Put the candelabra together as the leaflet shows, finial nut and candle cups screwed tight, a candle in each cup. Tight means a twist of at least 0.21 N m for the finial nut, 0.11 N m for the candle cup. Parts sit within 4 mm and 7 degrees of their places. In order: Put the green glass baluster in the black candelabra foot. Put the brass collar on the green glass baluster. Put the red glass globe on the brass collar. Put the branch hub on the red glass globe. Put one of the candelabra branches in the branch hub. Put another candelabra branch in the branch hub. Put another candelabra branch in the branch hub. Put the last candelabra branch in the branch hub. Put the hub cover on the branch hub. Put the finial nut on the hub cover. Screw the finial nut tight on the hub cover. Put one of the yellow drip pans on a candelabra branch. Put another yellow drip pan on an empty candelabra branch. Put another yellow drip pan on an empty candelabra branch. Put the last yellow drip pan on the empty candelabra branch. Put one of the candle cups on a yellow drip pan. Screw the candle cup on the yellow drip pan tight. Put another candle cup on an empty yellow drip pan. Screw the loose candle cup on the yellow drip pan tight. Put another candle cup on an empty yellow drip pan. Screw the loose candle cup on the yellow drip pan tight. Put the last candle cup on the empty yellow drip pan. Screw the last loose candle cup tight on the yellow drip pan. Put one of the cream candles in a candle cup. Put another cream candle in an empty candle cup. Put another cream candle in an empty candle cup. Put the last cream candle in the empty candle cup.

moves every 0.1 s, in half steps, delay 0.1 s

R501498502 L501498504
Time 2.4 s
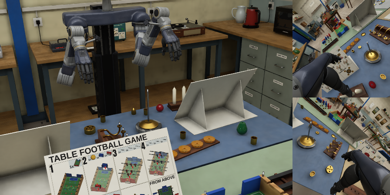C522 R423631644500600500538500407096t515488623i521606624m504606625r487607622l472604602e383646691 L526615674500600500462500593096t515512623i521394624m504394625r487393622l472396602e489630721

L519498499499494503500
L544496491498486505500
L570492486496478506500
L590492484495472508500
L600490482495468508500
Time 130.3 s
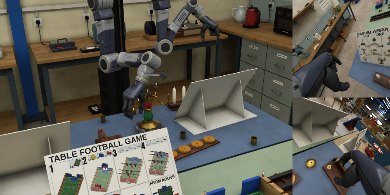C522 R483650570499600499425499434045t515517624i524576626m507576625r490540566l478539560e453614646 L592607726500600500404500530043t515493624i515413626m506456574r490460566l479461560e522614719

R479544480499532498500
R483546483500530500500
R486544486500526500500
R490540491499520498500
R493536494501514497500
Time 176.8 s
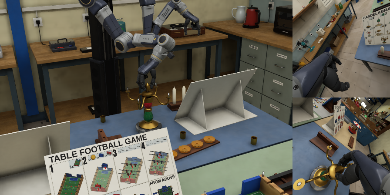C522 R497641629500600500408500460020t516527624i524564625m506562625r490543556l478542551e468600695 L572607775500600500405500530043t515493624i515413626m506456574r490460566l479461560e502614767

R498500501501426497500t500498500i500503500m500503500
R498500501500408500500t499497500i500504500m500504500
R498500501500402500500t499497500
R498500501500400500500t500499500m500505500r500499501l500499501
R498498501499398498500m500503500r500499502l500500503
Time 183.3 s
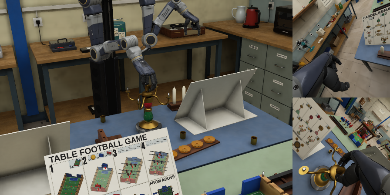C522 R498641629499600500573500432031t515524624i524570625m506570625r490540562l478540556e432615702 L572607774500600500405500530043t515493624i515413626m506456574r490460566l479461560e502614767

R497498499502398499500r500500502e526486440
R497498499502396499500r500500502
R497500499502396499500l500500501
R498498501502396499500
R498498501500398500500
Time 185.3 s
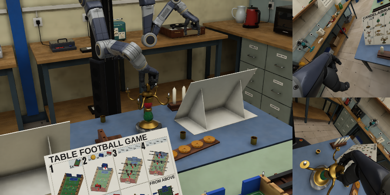C522 R498641628500600500566500575021t515529624i523565624m506564623r490540563l479539556e445602670 L571607774500600500405500530043t515493624i515413626m506456574r490460566l479461560e502614767

R502498506500568500500r500500497l500500498
R503498503500590500500l500500498
R503498503500600500500t503518494r500501497l500501498
R503498503500602500500
R503500503499602498500
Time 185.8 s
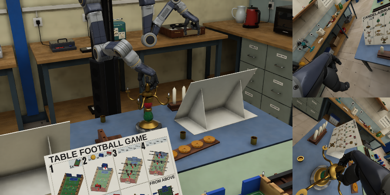C522 R498641628499600501600501508020t514528624i524564624m507564624r490541558l478540553e439610685 L571607774500600500405501530043t515493624i515413626m506456574r490460566l479461560e502614767

R503500503499602498500t504519494r500501499l500501499
R501498502500602500500
R503498501498600501500
R503500501497598499500t505519495r500501499e498504527
R503500501497596499500
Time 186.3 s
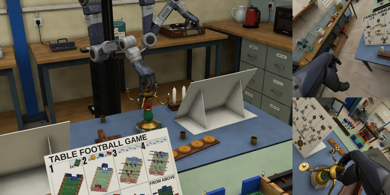C522 R498642628499600501565501424020t514528624i524564624m506564624r490542557l478542551e431615701 L571607774500600500405501530043t515493624i515413626m506456574r490460566l479461560e502614767

R503500501500598500500
R503500501500602500500
R503500501498602501500
R503500501498602501500
R502500499500602500500t506518494r499501500
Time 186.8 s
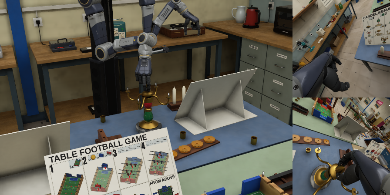C522 R498642628500600501487501401020t514529624i524564624m506564624r490542556l478542551e440613700 L571607774500600500405501530043t515493624i515413626m506456574r490460566l479461560e502614767

R502500499500602500500
R500498500498590501500
R500498500498572501500
R500498500500546500500t506517495i499492498m499492497
hold
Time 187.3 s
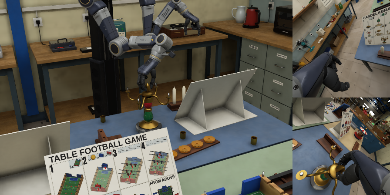C522 R498641629500600500414500448020t515530624i524566625m506565624r490543556l478542551e460604693 L572607774500600500405500530043t515493624i515413626m506456574r490460566l479461560e502614767

hold
hold
Rt503515495m500493497
Rt501507498i499496499m500497499
R499498498499494498500t499500500i500501500m500501500
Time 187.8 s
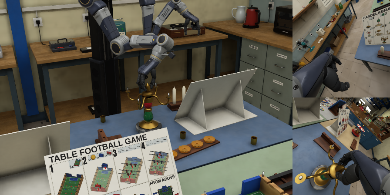C522 R498641629500600500412500452020t516530624i524566625m506564624r490543556l478542551e462603692 L572607775500600500405500530043t515493624i515413626m506456574r490460566l479461560e502614767

R499498498499474498500t500498500i500502500m500502500
R497500499500450500500t500497500i500503500m500503500
R497500499500426500500
R498500501500406500500i500501500m500501500
R496500501500398500500t500499500i500499500
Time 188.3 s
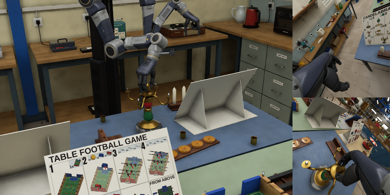C522 R498642628500600500442500418027t516526624i524569625m506568624r489543556l478542551e454608695 L572607774500600500405500530043t515493624i515413626m506456574r490460566l479461560e502614767

R496500501499396498500t500498500i500499500r500499502l500499501
R498498501499396498500i500501500m500501500r500498504l501497503
R498498501499396498500m501501501r500498507l501498505
R500500500499398498500t499499501m501501501l501499503
R499500498499400498500l500500502e474502495
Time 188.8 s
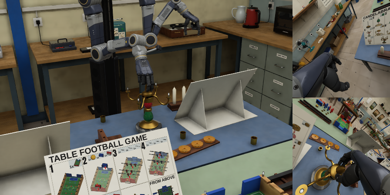C522 R498642629500600501537501407030t516524624i524570625m506569625r490541562l479539555e434615702 L572607774500600500405500530043t515493624i515413626m506456574r490460566l479461560e502614767

R497500499499400498500m500501500r500500502l500500502e486498475
R496500500500400500500r500500502
R498500501500400500500l501500502
R498498501502398499500r500500502l501500502
R498498501502396499500
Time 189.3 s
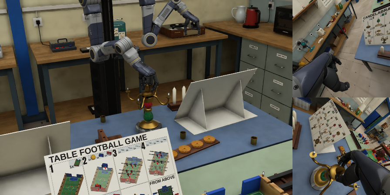C522 R498642629499600500597501476031t515524625i524570625m506570625r490541565l479539558e432614695 L572607774500600500405500530043t515493624i515413626m506456574r490460566l479461560e502614767

R498498501502394499500
R498498501502394499500
R498498501502396499500
R496498501502412499500t500501499
R496496501500434500500
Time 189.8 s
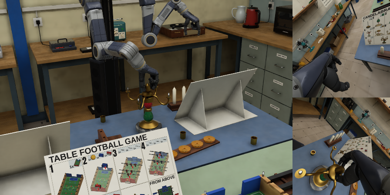C522 R499642629500600500580500561032t515523625i524570625m506570625r490541566l479539559e441605673 L572607774500600500405500530043t515493624i515413626m506456574r490460566l479461560e502614767

R496496501500462500500
R497498503500486500500
hold
hold
Rt500501500i500499500m500498500
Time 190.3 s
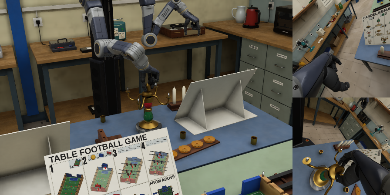C522 R498642629500600500556500583031t515524624i524570625m506570625r490541566l479539559e444600666 L572607774500600500405500530043t515493624i515413626m506456574r490460566l479461560e502614767

Rt500510500i500490500m500489500
R500498500t500511500i500489500
Rt500501500i500502500m500501500
Rt501508497i499502499m500502498r500500498l500500498
Rt501515495i498497498m500497497r500500497
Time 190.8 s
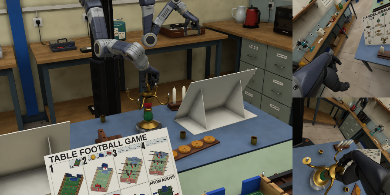C522 R498641628500600500556500583023t515526625i524565626m506564626r490541566l479539559e444599666 L572607774500600500405500530043t515493624i515413626m506456574r490460566l479461560e502614767

Rt502518494i499494498m499494497l501500497
R500498504500518500500t502519494i499492498m499492498r500500497
R500498506500544500500i499492498r500500497l501501497
R500498506500570500500i499492498
R500498506500590500500r500500497l500500498
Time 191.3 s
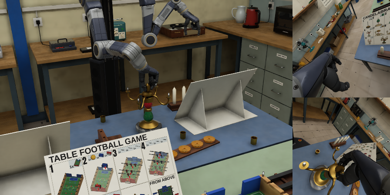C522 R498642628500600500573500568020t515528624i523565625m506563624r490541562l479540555e442602669 L571607774500600500405500530043t515493624i515413626m506456574r490460566l479461560e502614767

R502498506500602500500l500500498
R501498504500604500500t502519494r500501497l500500498
R501498504500604500500
R501498504499604498500r500501498l500501499
R501498504499604498500
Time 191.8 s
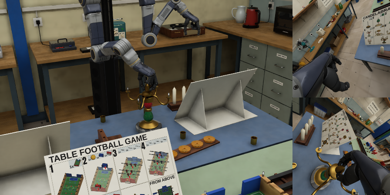C522 R498642628499600500599501490020t514528624i523564624m505563624r490541558l479540552e434613690 L571607774500600500405501530043t515493624i515413626m506456574r490460566l479461560e502614767

R501498504500602500500t504519494r500501498l500501499
R503498503500600500500e496504534
R501498502497602499500e514502525
R501498504497604499500
R503500503500604500500
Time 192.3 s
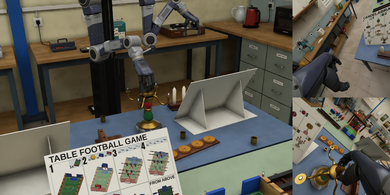C522 R498642628500600501540500408020t513529624i524564625m505563624r490542556l478541551e431615702 L571607774500600500405500530043t515493624i515413626m506456574r490460566l479461560e502614767

R503500501500604500500
R501498502500606500500t505518495r500501499l500501500
R501498502500606500500
R501498502500604500500
R501498502501590502500
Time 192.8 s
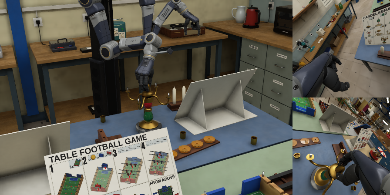C522 R498642629501600500446501416020t514529624i524565625m505564625r490543556l478542551e447611697 L572607774500600500405501530043t515493624i515413626m506456574r490460566l479461560e502614767

R500498500501570502500
R500498500500542500500
R498498501500518500500
Rt505517495i498491498m500492497
hold
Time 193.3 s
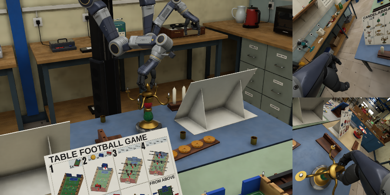C522 R498642629500600500415500447020t515529624i524565625m505564625r490543556l478542551e461604692 L572607774500600500405500530043t515493624i515413626m506456574r490460566l479461560e502614767

Rt504516496i499492498
R500500500499498498500t501507498i500496499m500497499
R500500500499496498500t499500500i501500500m500501500
R500500500500480500500t499498500i500502500m500502500
R499500498500458500500t500497500i500503500m500503500
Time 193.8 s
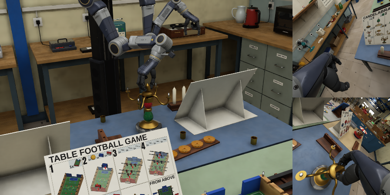C522 R498642629500600500417500444023t515528624i524567625m505565625r490543556l478542551e460604692 L572607775500600500405500530043t515493624i515413626m506456574r490460566l479461560e502614767

R497500499500432500500t500497500i500503500m500503500
R496500501500410500500i500501500
R497500503500398500500m500502500r500499501l500499501
R496498501499396498500t500499500r500499502l500500503
R498498501499396498500t500499500i500501500m501501500r500498506l500499504
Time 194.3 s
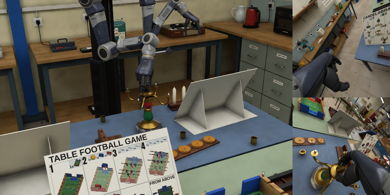C522 R498642629500600501479501402029t515525624i524569625m505569625r490543556l478541551e444612698 L572607774500600500405500530043t515493624i515413626m506456574r490460566l479461560e502614767

R498498501500398500500t500499500i500501500r500499504l501497504
R497500499500400500500r500499507l501498505
R499500498499402498500r500499505e475502497
R500498500499400498500e485498478
R496500501501400497500r500500502l500500502
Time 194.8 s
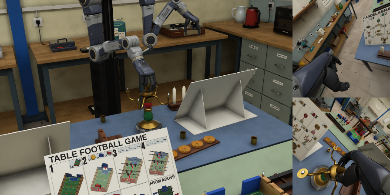C522 R498642629499600500568501427030t515524624i524570625m506570625r490540565l478539558e431615702 L572607774500600500405500530043t515493624i515413626m506456574r490460566l479461560e502614767

R496500500502400499500
R497498499502398499500
R499498498502394499500
R500498500501394497500
R498498501502394499500
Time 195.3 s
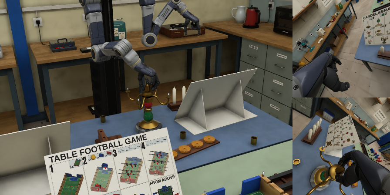C522 R498642628499600499599501515031t515523624i524570625m506570625r490540566l478539560e435612687 L572607774500600500405500530043t515493624i515413626m506456574r490460566l479461560e502614767

R496498501500394500500
R496496501500404500500
R497496503503424501500
R497498503503450501500
R499498503500476500500
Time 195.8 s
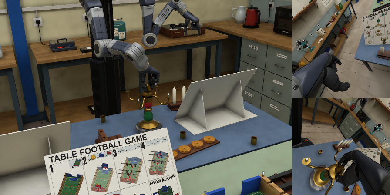C522 R498642629500600500554500584031t515524624i524570625m506570625r490540566l478539560e443600666 L572607774500600500405500530043t515493624i515413626m506456574r490460566l479461560e502614767

hold
hold
hold
Rt500507500i500493500m500493500
Rt500502500i500498500m500499500
Rt501507499i499497499m500498499r500500499l501500499
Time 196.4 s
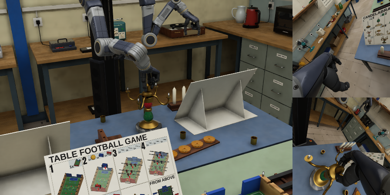C522 R498642629500600500549500587029t515525624i524568625m506568625r490540566l478539560e445598664 L571607774500600500405500530043t515493624i515413626m506456574r490460566l479461560e502614767

Rt501513496i499497498m500497498r500500497l501500497
Rt502518494i499493498m500493497
Rt502517495r500500497l501500497
R500498504500510500500t502517495i499492498m500495498r500500497l501500497
R500498504500534500500i499491498
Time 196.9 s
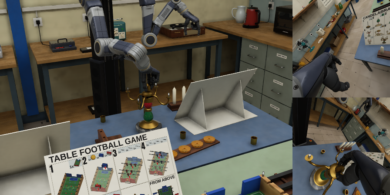C522 R498642628500600500549500587021t515529623i523566625m506564623r490540563l479539557e445598664 L571607774500600500405500530043t515493624i515413626m506456574r490460566l479461560e502614767

R500498504500560500500t502517495m499494499r500500497l500500498
R500498504500584500500t503518495r500500497l500500498
R500498504500600500500m500495499l500500498
R500498504499606498500r499501497l500501498
R500500506499608498500
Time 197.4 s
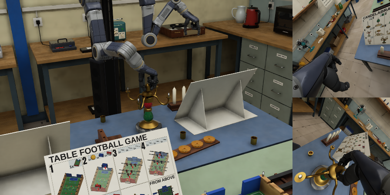C522 R498642628499600500590500543020t514528624i524564625m506563624r491540559l479539553e439607677 L571607774500600500405500530043t515493624i515413626m506456574r490460566l479461560e502614767

R502500506500608500500
R502500506500606500500
R501500504500602500500t506518495r500502499l500501499
R501500504500600500500
R502500506498600501500e503504535
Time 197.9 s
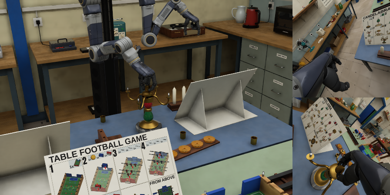C522 R498642628500600501585501448020t513529624i524564625m506563624r490541557l479541551e431614698 L571607774500600500405501530043t515493624i515413626m506456574r490460566l479461560e502614767

R502500506498602501500
R504500505500602500500
R503500503499602498500
R503500503498604501500e566486483
R503500501498606501500
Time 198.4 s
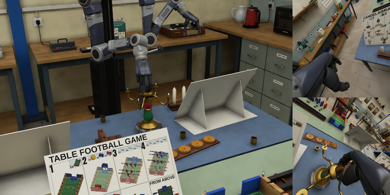C522 R497642628501600501507501400020t513529624i524565625m506563624r490543556l478541551e436614701 L571607774500600500405501530043t515493624i515413626m506456574r490460566l479461560e502614767

R503500501500606500500
R503500501500600500500t507518495l500501500
R503500501501584502500
R500498500500562500500t507517495m499494497
R500498500500532500500
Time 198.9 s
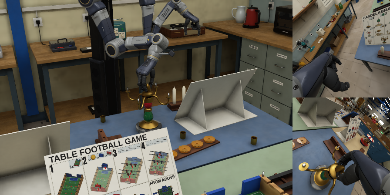C522 R498642629500600500424500434020t514530624i524566625m506564624r490543556l478542551e457606694 L572607774500600500405501530043t515493624i515413626m506456574r490460566l479461560e502614767

R499500498500510500500
R499498498
hold
Rt503512497i499493498m500496499
R499500498499498498500t500503499i500498499m500499499
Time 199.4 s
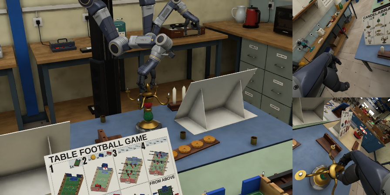C522 R498642629500600500416500446020t516530624i524566625m505563624r490543556l478542551e461604693 L572607775500600500405500530043t515493624i515413626m506456574r490460566l479461560e502614767

R499500498499492498500t500499500i500501500m500501500
R499500498500472500500t500498500i500502500m500502500
R499500498500448500500t500497500i500503500m500503500
R498500501500424500500
R498498501499406498500i500501500m500501500
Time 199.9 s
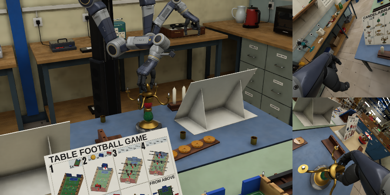C522 R498642629500600500425500434024t516527624i524568625m505566624r490543556l478542551e455607695 L572607774500600500405500530043t515493624i515413626m506456574r490460566l479461560e502614767

R498498501499398498500
R498498501500396500500i500499500
R498500501500396500500
R498500501499396498500t500499500
R498498501499400498500r500499501l500499501
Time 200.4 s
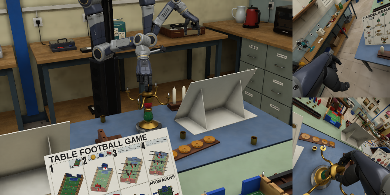C522 R498642629500600501516501401028t515526624i524569625m505567624r490543556l478542551e435614701 L571607775500600500405500530043t515493624i515413626m506456574r490460566l479461560e502614767

R498498501499402498500e480502486
R498500501499402498500
R497500499499402498500t500499500i500501500m501501500r500498503l501498502
R500500500502398499500m501502501r500499506l501498505e522488440
R497500499502396499500l501499505
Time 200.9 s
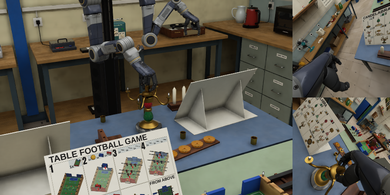C522 R498642629500600500589500455029t515525624i524569625m506567624r490541558l478541552e431614698 L572607774500600500405500530043t515493624i515413626m506456574r490460566l479461560e502614767

R497498499500396500500r500500504
R498498501500396500500m500501500
R498498501502396499500r500500502l500500502
R498498501502400499500
R496498501500416500500
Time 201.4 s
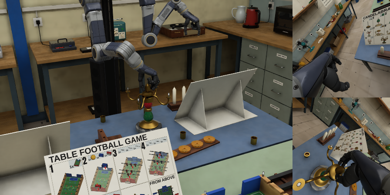C522 R498642629500600500587500550031t515523624i524570625m506570625r490540564l479539558e439607676 L572607774500600500405500530043t515493624i515413626m506456574r490460566l479461560e502614767

R496498501500436500500
R499496503500464500500
R499496503500488500500r500500501
Rl501500501
hold
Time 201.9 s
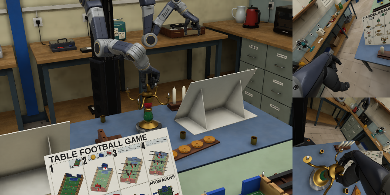C522 R498642629500600500553500585031t515524624i524570625m506570625r490541565l478539559e444599665 L572607774500600500405500530043t515493624i515413626m506456574r490460566l479461560e502614767

hold
hold
hold
R500500500
hold
hold
